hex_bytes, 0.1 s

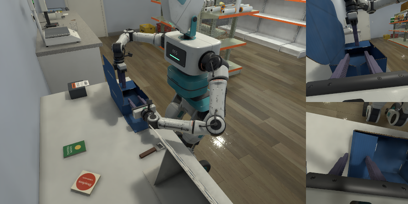R -225 655 1145, 1 100 1, 47 0 -88, 62. L -126 654 949, -46 6 88, 89 0 46, 53. Base. Camera 1522, -1 58 81, 100 1 0

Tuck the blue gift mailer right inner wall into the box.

7FE803819800800800845800800800800800800942800800800
